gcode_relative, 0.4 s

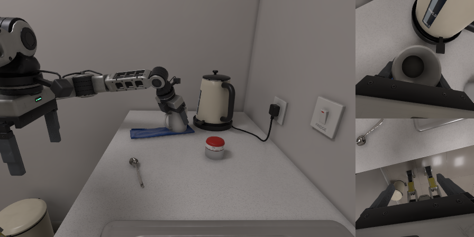R 341 10 1061, 0 0 -100, 0 -100 0, 110. L 633 436 964, 36 33 -87, 68 -73 0, 77. Camera 607 -348 1275, 3 93 -37, 100 -2 2

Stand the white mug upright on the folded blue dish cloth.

T2 G91 G1 X0.2 Y0.2 Z-1.2 A0.0 B0.0 C0.0 S110.0
